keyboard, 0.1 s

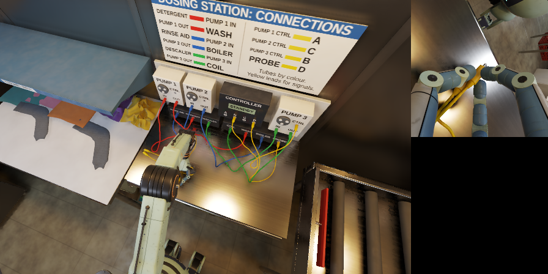R -163 976 270, -22 71 -67, -93 -36 -8, 10, tips 0 -14 146, 9 5 145, -12 8 146. Base. Camera 1909, -2 88 48, 100 2 0

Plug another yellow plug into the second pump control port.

> d1 f1 w1 x10
